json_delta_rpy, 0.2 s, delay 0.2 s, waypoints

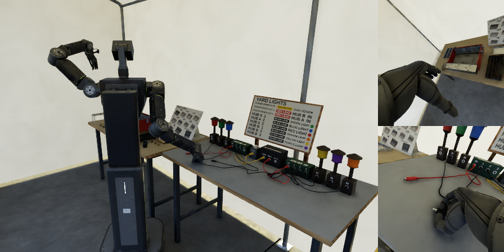R 41 -457 820, 33 32 -89, 70 -72 0, 2, tips 14 28 90, 17 47 92, 5 38 53, -8 36 47, -18 35 43. L 478 306 1445, 0 0 -100, -100 0 0, 81, tips 13 10 103, 18 -89 104, 3 -90 105, -11 -90 102, -24 -88 86. Base. Camera -1611 -324 1570, 96 -5 -28, -6 -100 0

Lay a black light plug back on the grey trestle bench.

{"right": {"position": {"x": 0.0, "y": 0.0, "z": -0.4}, "rotation": {"roll": 0.6, "pitch": -0.5, "yaw": 0.2}, "grip": 0.05, "thumb": {"thumb_x": 0.1, "thumb_y": -1.1, "thumb_z": 0.0}, "index": {"index_x": -0.2, "index_y": 1.1, "index_z": 0.1}, "ring": {"ring_x": -0.1, "ring_y": -0.8, "ring_z": 0.6}, "little": {"little_x": 0.3, "little_y": -0.4, "little_z": 0.8}}, "left": {"position": {"x": -0.5, "y": -0.7, "z": 0.6}}, "base": {"forward": -0.5, "left": -0.2, "turn_left": 0.1}}
